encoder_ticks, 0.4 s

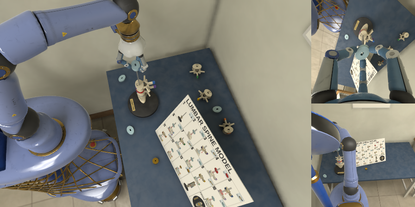R joints 11 17 33 93 -9 74 26, 481 122 357, 0 0 -100, 100 -3 0, 34, tips 0 -25 146, 22 12 146, -22 12 146. Torso joints 511. Base. Camera 457 -347 1001, 8 41 -91, 97 -25 -3
2171,2236,2427,3104,1943,2885,2339,34,0,-25,146,22,12,146,-22,12,146,511,0,0,2048

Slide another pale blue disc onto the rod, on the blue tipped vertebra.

2170,2239,2425,3121,1941,2866,2341,20,0,-15,143,14,5,143,-14,6,143,511,0,0,2048
